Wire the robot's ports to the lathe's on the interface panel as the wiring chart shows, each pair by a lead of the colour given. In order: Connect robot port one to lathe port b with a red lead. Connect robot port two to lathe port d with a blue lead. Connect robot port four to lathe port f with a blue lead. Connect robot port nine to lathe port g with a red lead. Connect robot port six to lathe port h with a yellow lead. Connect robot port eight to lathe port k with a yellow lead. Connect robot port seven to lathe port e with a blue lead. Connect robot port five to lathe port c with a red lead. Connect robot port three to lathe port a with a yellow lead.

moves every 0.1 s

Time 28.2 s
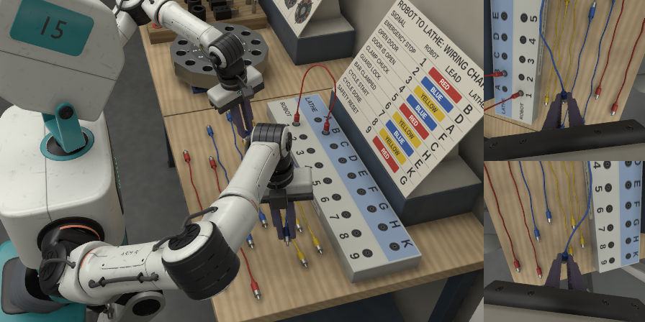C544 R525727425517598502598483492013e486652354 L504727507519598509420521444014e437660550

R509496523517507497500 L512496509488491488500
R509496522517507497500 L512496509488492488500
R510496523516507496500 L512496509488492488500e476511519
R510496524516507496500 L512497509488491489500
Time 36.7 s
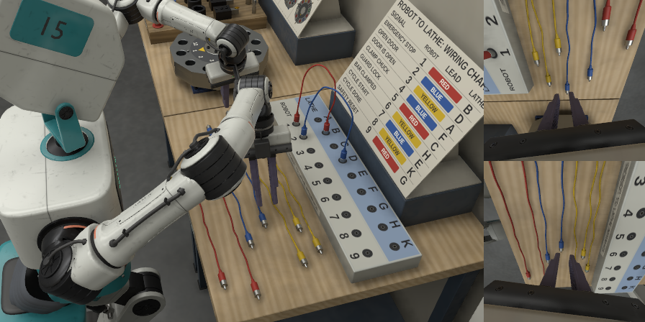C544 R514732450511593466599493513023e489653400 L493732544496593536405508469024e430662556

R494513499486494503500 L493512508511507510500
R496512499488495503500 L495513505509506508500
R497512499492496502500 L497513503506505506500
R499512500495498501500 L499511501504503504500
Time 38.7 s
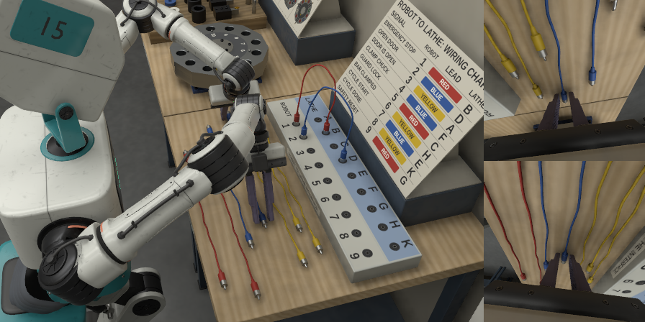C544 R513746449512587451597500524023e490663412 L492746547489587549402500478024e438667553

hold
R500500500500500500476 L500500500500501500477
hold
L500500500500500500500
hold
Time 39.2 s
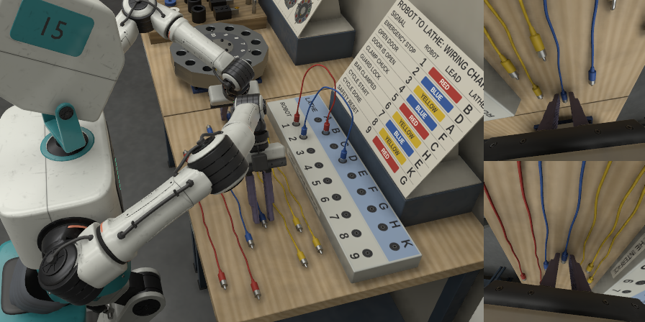C544 R513746449512587451597500524022e490663412 L492746547490587549402500479024e438667553

hold
hold
R500495501501500500500 L500495499
R500486502502501500500 L501486497499499499500
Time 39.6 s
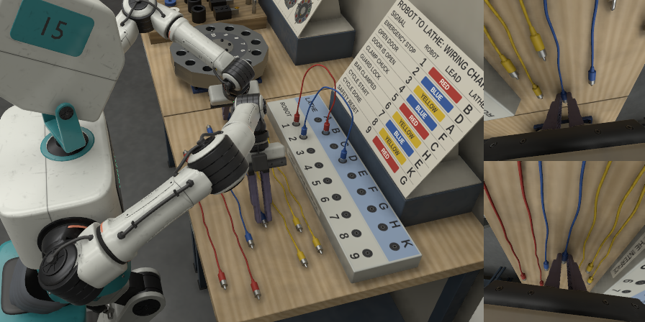C544 R513745449512587452597500524013e490663412 L492745547489587549402500479013e438666553

R501478502506503499500 L504478492495497496500
R503474500511506497500 L506474487491494493500e487489503
R505475499515508496500 L508475484489493490500
R507480497516508496500 L509480482487492489500
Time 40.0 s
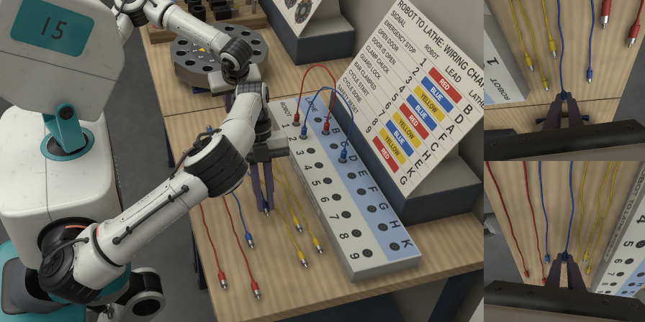C544 R515735449512593465599493515013e490655401 L494735542496593538404507471013e433663554

R509485496516508496500e499484463 L510485482487492490500
R510488495516508496500 L512488481487492490500
R511490493516508496500 L512490480487492489500
R512492493516508496500 L512492479487492489500
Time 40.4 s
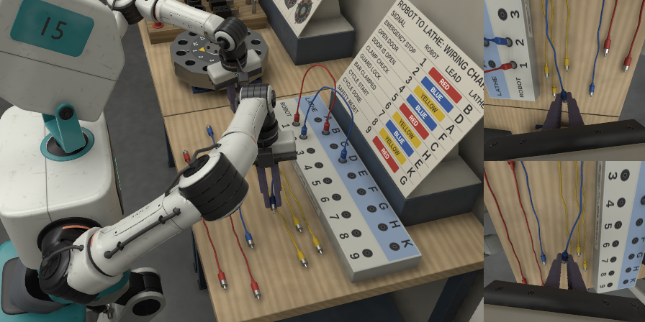C544 R519729447516598487599484500013e490650384 L499729533508598519411515457013e428663557

R512493493516508496500 L513494478487493489500
R513494492515508495500 L514495478487493489500
R513495491516509495500 L514496478487492489500
R513497491516508496500 L514496478487492489500e492504506
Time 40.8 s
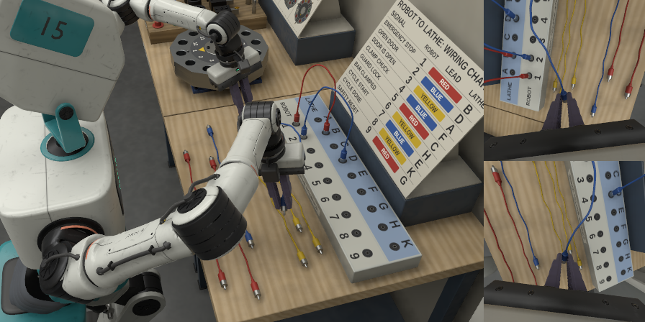C544 R525726443523597509596479483013e488650366 L505726523523597501420520444013e425666560

R514497492516508496500 L515496477487492489500
R514496493516508496500 L515496478487492489500
R514497493516508495500 L515497479487493489500
R514497494516508495500 L516497479487493489500
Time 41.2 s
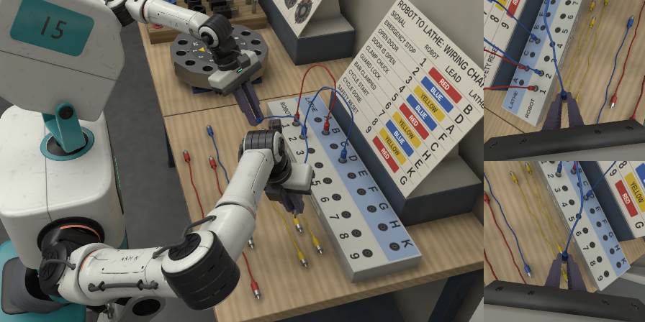C544 R531725440531590529592479466013e486655350 L512725514540591486431520431013e422669563

R514497495516508496500 L517498478487492489500
R514498495516508496500 L518498479487492489500
R515499496516508495500 L518498480488493489500
R515499498516508495500 L519498481488492489500e500505502
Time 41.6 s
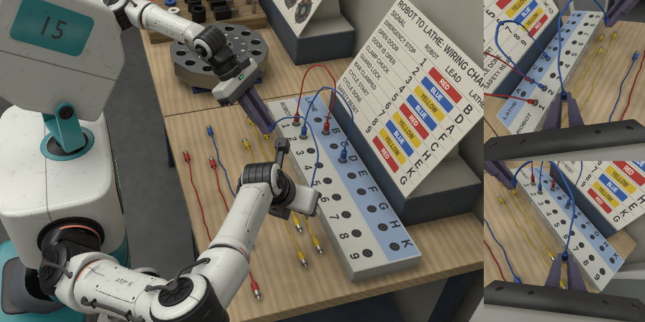C544 R537724438542578546585484450013e483662337 L520724504556579476443516420013e421672565

R516500500515508496500e497520482 L520500482487492489500e502505501
R517500502516508496500e500522486 L520501482487492489500
R520500506516509495500e503520491 L521501483487492489500
R522501510516508495500e507519497 L522500484487492489500
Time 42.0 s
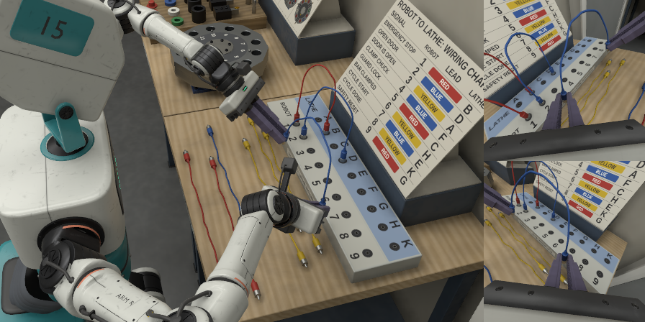C544 R545724439553563557577492436013e483670331 L529724496571563470456508411013e423675565

R525501516514507496500e512517505 L522501485489494490500
R529501522511505497500e518513517 L523501486492496492500
R530502526507503498500e521508525 L522502489495497496500
R529502527e520502529 L519502491497498498500
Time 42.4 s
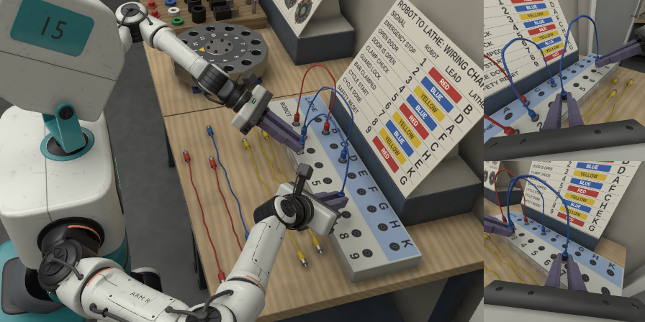C544 R557725448560551562572500430013e490676338 L539725490580551468462500407013e431680563

R527502526e518499531 L517502493
R525503524 L515504495
R521503520 L514504495
R517504516 L512505495
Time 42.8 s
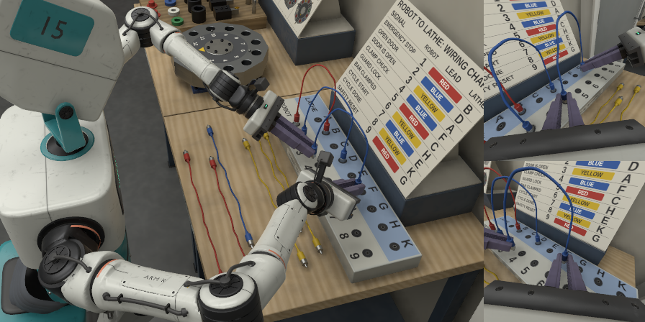C544 R568726459560550562571501430013e497675351 L546726487580550468463500407013e437682559

R512504511 L509504496
R507504507 L506504498
R504502504 L503503499
hold
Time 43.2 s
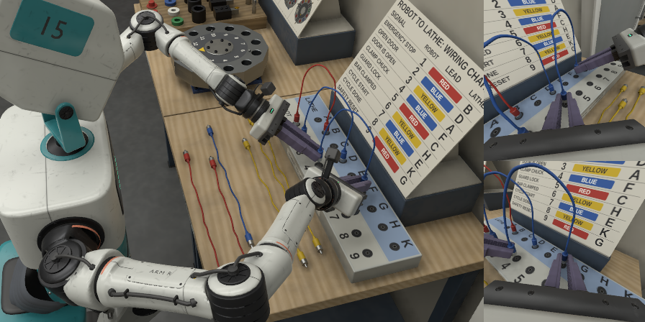C544 R572728463561550562571500430013e499677355 L549728486581550468463500407013e440683558

hold
hold
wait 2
R500503500 L500503500
R500507501 L500506500500500499500
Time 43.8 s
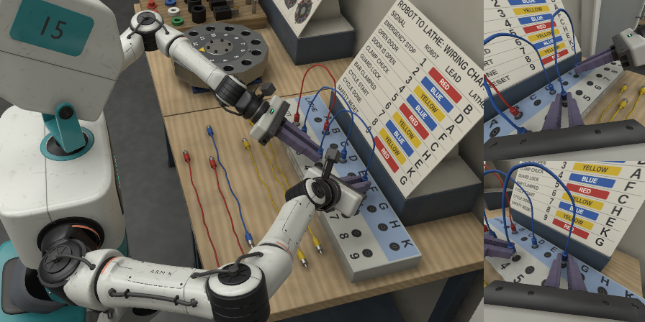C544 R572729463561550562571500430013e499677355 L549729486581550468463500407013e440683558

R500508501 L500507500
R500508500 L500508500
R500510500e501503501 L500509499
R500513499499500500500 L500513500
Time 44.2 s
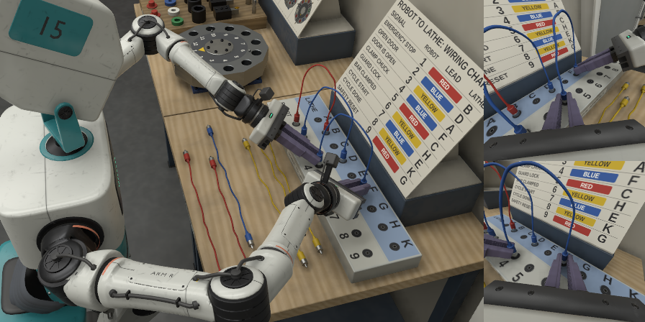C544 R572732463561549562571500430013e500680355 L549731486582548468463500407013e440686558

R500517499 L500517500
R500520499 L500519500
R500519499 L500519500
L500516500
